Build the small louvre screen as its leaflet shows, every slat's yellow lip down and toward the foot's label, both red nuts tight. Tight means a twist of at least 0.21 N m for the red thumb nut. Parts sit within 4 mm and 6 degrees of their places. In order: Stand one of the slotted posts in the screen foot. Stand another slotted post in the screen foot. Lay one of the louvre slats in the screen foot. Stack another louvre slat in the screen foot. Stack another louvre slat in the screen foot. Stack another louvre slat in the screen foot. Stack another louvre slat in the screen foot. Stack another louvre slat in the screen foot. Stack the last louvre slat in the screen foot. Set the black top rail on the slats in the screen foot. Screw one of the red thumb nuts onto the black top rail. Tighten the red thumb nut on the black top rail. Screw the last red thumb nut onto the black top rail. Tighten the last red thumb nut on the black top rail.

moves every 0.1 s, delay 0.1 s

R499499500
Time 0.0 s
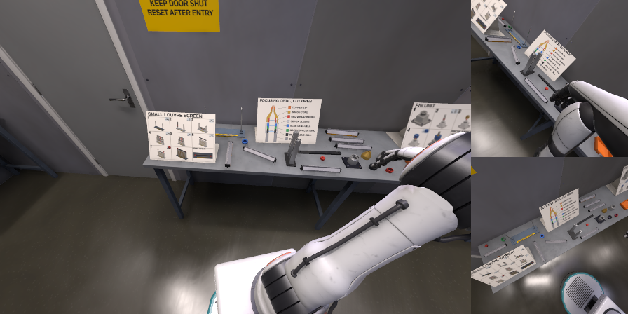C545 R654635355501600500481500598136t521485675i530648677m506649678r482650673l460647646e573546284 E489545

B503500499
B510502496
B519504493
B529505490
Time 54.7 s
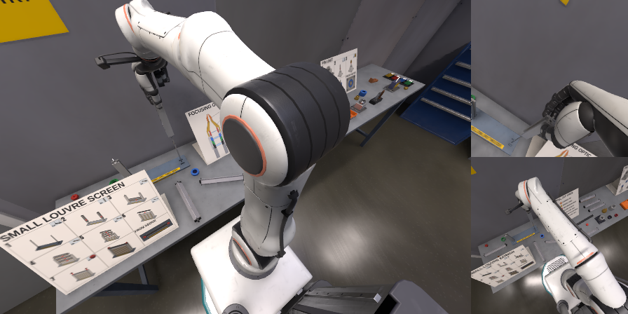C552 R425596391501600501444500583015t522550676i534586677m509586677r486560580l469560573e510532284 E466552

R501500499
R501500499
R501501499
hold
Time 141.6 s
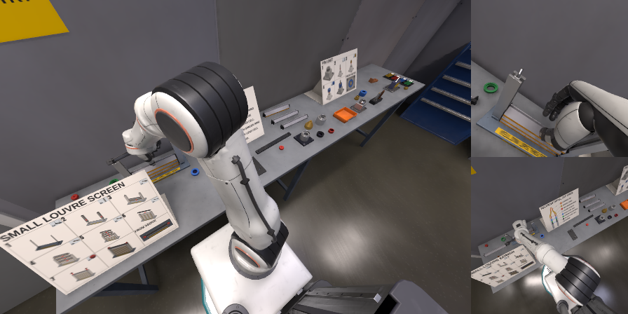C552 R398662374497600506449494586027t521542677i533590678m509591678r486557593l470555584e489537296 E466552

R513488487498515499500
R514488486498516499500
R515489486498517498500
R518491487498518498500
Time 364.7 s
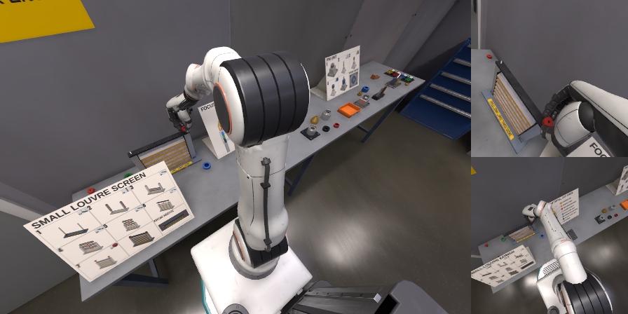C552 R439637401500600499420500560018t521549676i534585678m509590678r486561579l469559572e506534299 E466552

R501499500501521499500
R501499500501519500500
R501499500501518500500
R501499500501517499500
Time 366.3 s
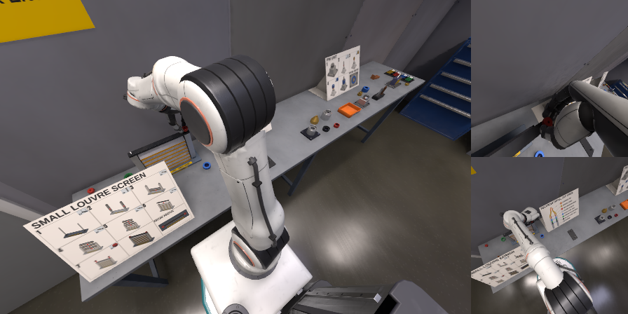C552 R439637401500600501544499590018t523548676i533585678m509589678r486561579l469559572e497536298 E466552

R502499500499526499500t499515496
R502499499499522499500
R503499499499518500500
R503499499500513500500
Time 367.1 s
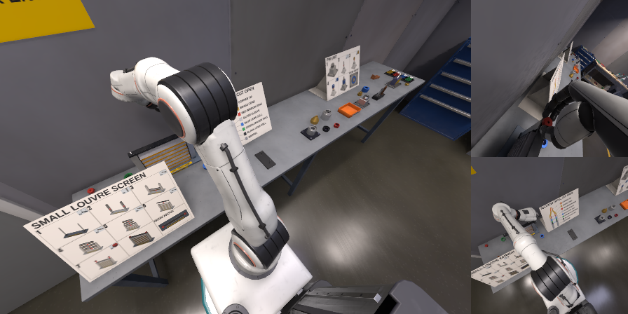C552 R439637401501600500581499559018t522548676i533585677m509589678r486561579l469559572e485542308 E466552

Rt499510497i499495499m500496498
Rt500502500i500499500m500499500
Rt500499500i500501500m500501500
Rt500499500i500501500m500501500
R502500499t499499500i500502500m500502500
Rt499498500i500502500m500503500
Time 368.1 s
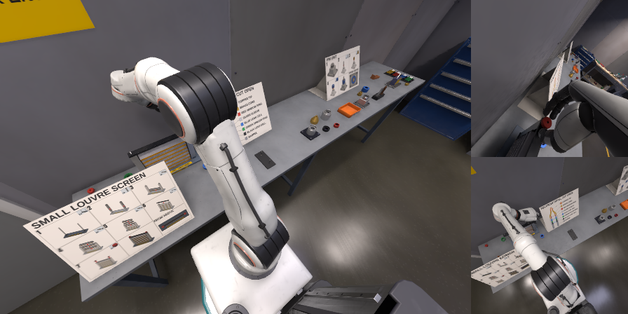C552 R439637401501600500581499559034t522538676i534593678m509595678r486560584l469556577e484542308 E466552

R501499499500499501500
R501499500500497501500r500501505l500500502
R501498500500494500500r500500503l500500502
R501499500500489500500r500500503l501500502
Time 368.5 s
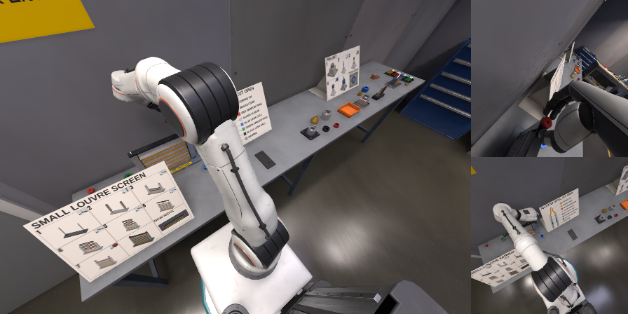C552 R439637401501600499578500563035t522538677i534594678m509594678r486558592l469557580e486541307 E466552

R501500499500485500500r500499502l501500502
R501499499500480500500l500500502
R501498499501475501500l500500503
R502498498501470501500
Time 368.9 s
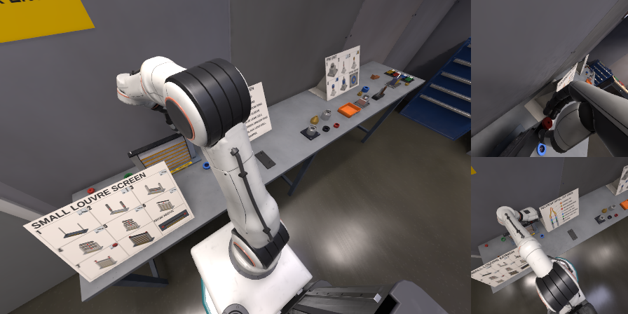C552 R439637401502600499559500580034t522538677i534594678m509594678r486557594l469556582e489539304 E466552

R502498497500468501500l501499502
R502498498500468501500
R502498498501468501500
R502498498501468501500
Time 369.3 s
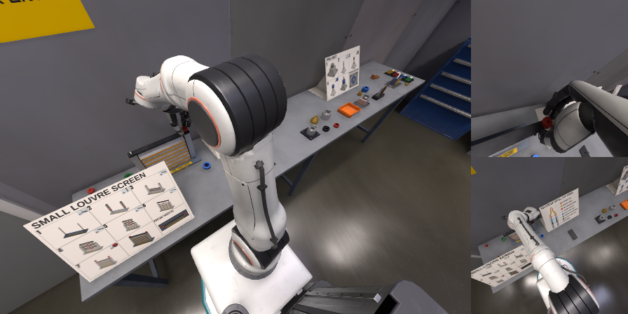C552 R439637401502600499515500599034t522538677i534594678m509594678r486557594l470555585e499535296 E466552

R502499498500470501500
R502499499500475501500
R501498500500479502500
R501499500500481502500
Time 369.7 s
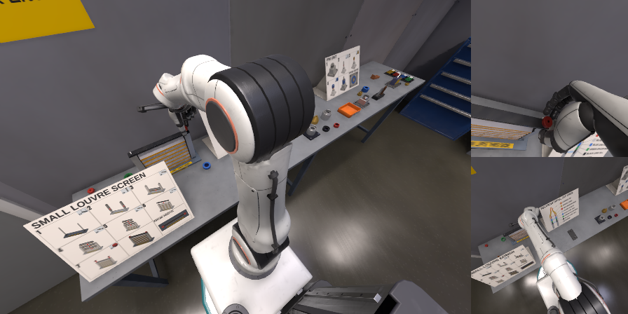C552 R439637401502600500469501595034t522538677i534594678m509594678r486557594l470555585e506533292 E466552

R502499500500482501500
R502499500500482501500
R501498500500482501500
R502499500500483501500
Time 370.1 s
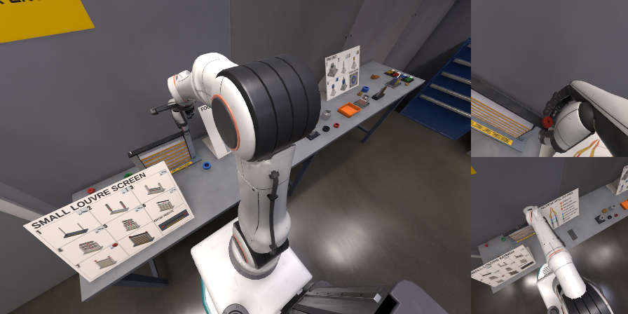C552 R439637401502600501444500583034t522538677i534594678m509594678r486557594l470555585e507533292 E466552

R502499500500482501500
R501499500499481501500
R501499499499480501500
R501499499500477501500
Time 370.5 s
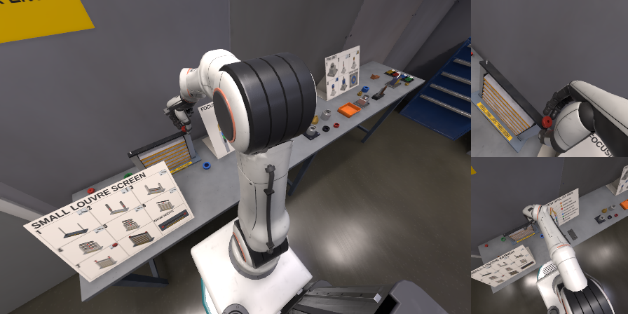C552 R439637401502600501425501566034t522538677i534594678m509594678r486557594l470555585e507533295 E466552

R501500499499474501500
R501499500499472501500
R501500501499470501500
R501500500499467501500
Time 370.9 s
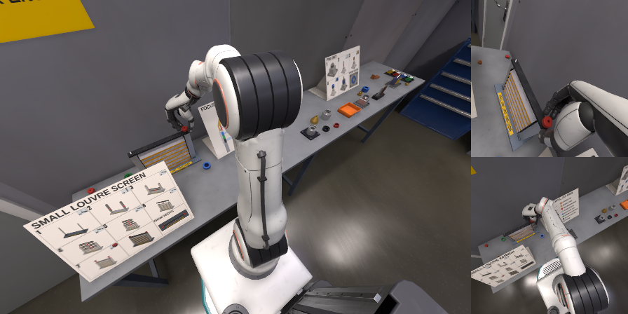C552 R439637401501600502405500531034t522538677i534594678m509594678r486557594l470555585e506535302 E466552

R501500500498468501500
R500500500498468500500
R501500500498468500500
R501499500498468500500
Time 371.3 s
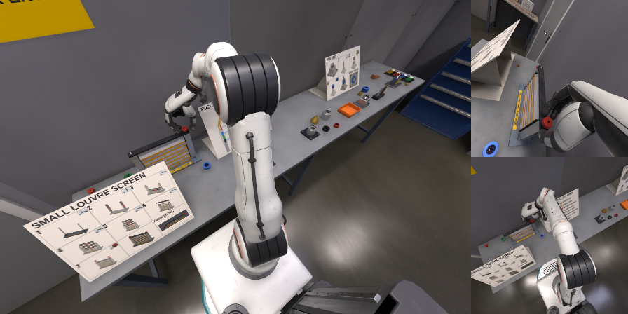C552 R438637401500600502403500476034t522538677i534594678m509594678r486557594l470555585e501543319 E466552

R501499500498471500500
R501500500498475500500
R501500500498481499500
R500500500499485499500
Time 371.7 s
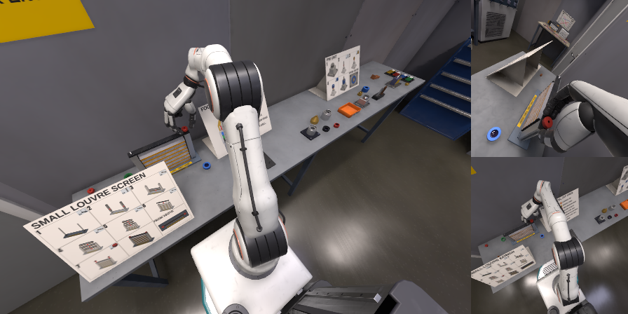C552 R439637401498600501417500444034t522538677i534594678m509594678r486557594l470555585e498548327 E466552

R500500499499491499500
R500500498499495499500
hold
hold
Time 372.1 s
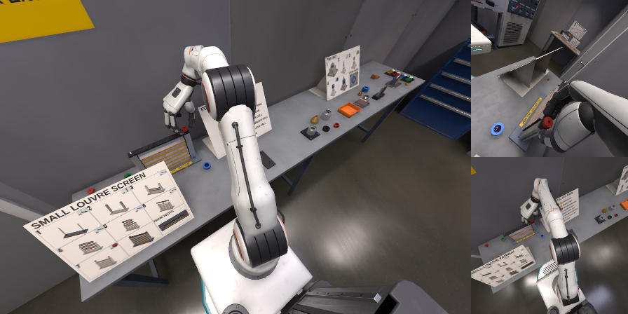C552 R438637401499600501425500434034t522538677i534594678m509594678r486557594l470555585e495552331 E466552

hold
Rt500503500i500498500m500498500
R501499500t500506500i500495500m500495500
Rt500506500
Rt500505500i500495500m500495500
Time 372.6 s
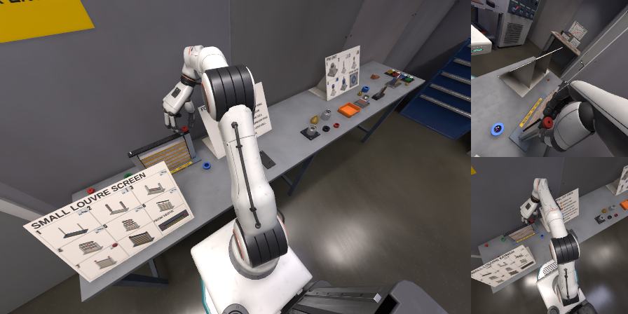C552 R438637401500600500425500434029t522541677i534592678m509592678r486557594l470555585e495552332 E466552

Rt500505500i500495500m500501500
R501499499t499505500i500495500m500501500
Rt499500500i500498500
Rt500506498i499497499m500495499r500500499l500500499
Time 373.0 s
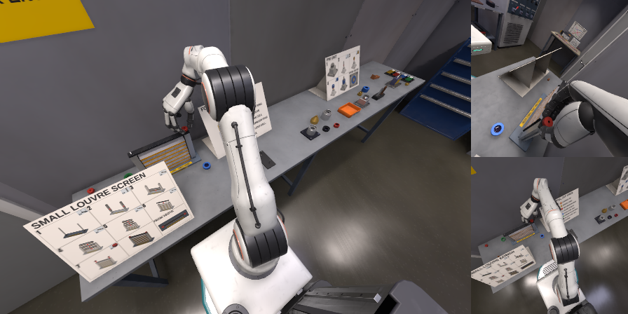C552 R438637401500600500425500434021t521546677i534586679m509592678r486557594l470555585e495552332 E466552

Rt501513496i499494498m500492498r500500496l501500496
Rt502518494i498492497m499490497
Rr500500496l501501496
Rt501518494i498491497r500500496l501501496
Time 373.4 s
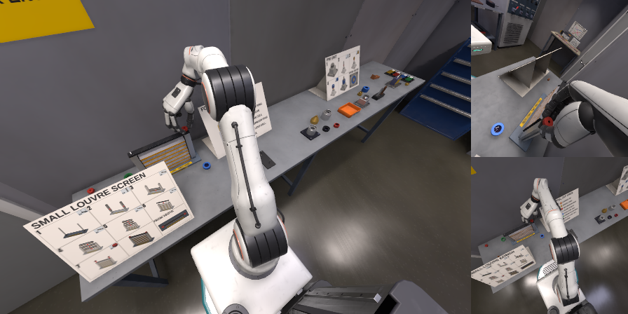C552 R438637401500600500425500434018t522548676i533585678m509590678r486557590l470556581e495552332 E466552

Rt501517495r500500496
Rr500501496l500501497
Rr500501496l500501497
hold
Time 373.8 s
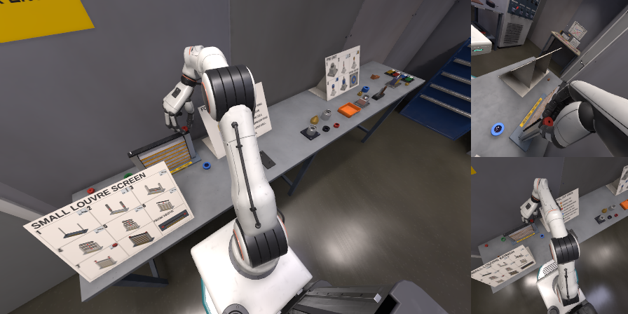C552 R438637401500600500425500434018t522548676i533585678m508589678r486558584l470557576e495552332 E466552

Rr499501496l500501497
hold
R501498499500502500500
R501498499500505500500r500502499l500501499
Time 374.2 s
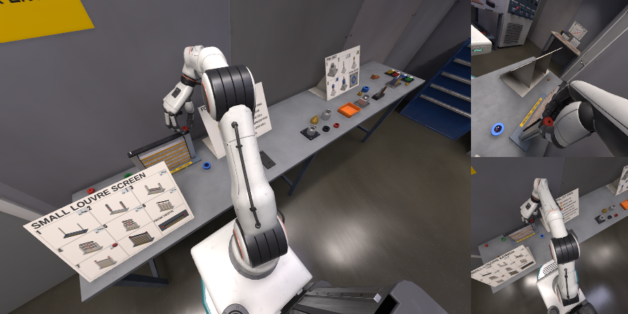C552 R438637401500600500425500434018t522548676i533585678m508589678r486558581l469558573e495552332 E466552

R501498499500509501500
R501498499500514501500
R501498499501520500500r499502499
R500498499501524500500
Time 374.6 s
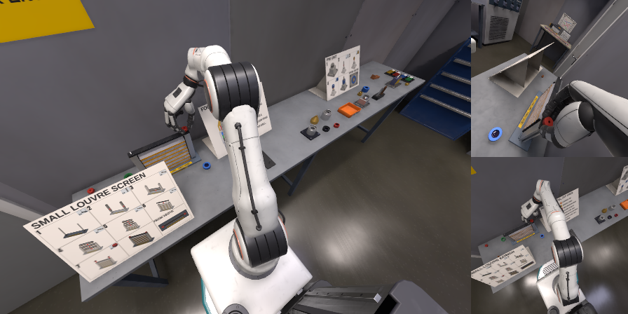C552 R439637401500600500412500452018t521548676i533585678m508590678r486560580l469559572e498548327 E466552

R500498499501526500500
R500498499501527501500
R500498499501527501500
R500499499501526500500
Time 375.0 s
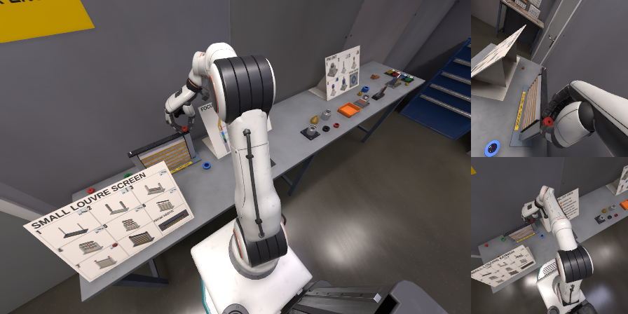C552 R438637401500600499400500492018t522548677i533585678m508589678r485561580l469559572e502541316 E466552

R500499499502526500500
R500499499502526500500
R500499499502526500500
R500499500501527500500
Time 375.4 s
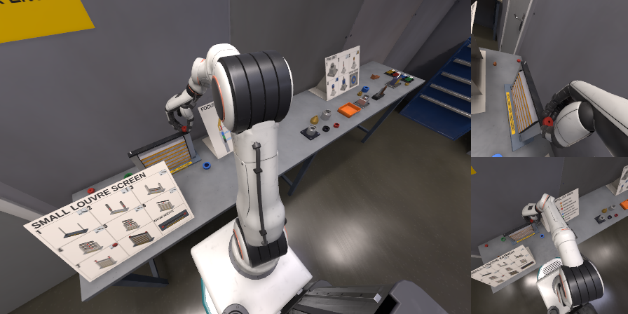C552 R438637401500600500405500532018t522548677i533585678m508589678r485561580l469559572e505536305 E466552

R500499500501527500500
R501499499501526500500
R501499499501524499500
R500499499501521499500m500490496
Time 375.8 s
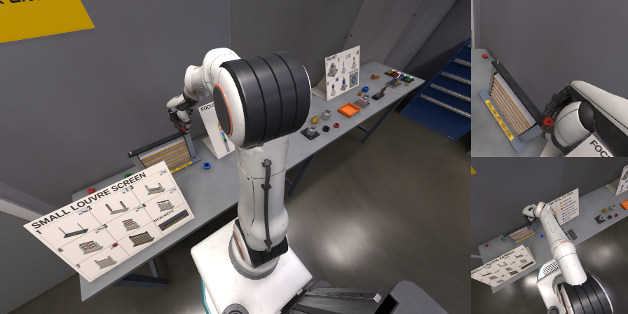C552 R438637401500600500426500567018t522548676i533585678m508589678r485561580l469559572e507534296 E466552

R501499499501519499500
R501499500501518499500
R501499500501517499500
R501499500501517500500
